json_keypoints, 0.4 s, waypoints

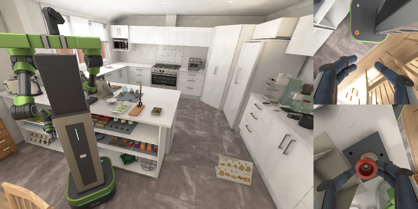R 600 -116 1074, -1 1 -100, -44 90 2, 41, tips 0 -28 144, 12 30 146, -12 30 146. L 37 220 834, 0 0 -100, -100 0 0, 40, tips 0 29 145, 12 -28 146, -12 -28 146. Base. Camera -1209 -162 1675, 79 -43 -44, -45 -89 4
{"right": {"points": [601.0, -118.1, 1193.7, 612.9, -143.9, 1073.1, 586.2, -88.9, 1074.3], "thumb": [0.0, -28.5, 144.2], "index": [11.5, 29.9, 146.4], "middle": [-11.5, 29.6, 146.4]}, "left": {"points": [37.5, 219.6, 954.1, 7.5, 219.9, 834.1, 67.0, 220.0, 834.0], "thumb": [0.0, 28.8, 145.0], "index": [11.5, -27.9, 146.4], "middle": [-11.5, -27.9, 146.4]}, "base": [0.0, 0.0, 0.000]}

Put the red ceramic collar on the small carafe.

{"right": {"points": [625.7, -93.2, 1183.8, 634.7, -110.9, 1063.2, 613.2, -70.1, 1064.4], "thumb": [0.0, 0.6, 133.1], "index": [11.5, 3.0, 137.5], "middle": [-11.5, 3.7, 137.5]}, "left": {"points": [37.6, 219.5, 954.0, 7.5, 220.0, 834.0, 67.4, 220.1, 833.9], "thumb": [0.0, 29.1, 145.1], "index": [11.5, -27.3, 146.5], "middle": [-11.5, -27.3, 146.5]}, "base": [0.1, 0.2, 0.000]}
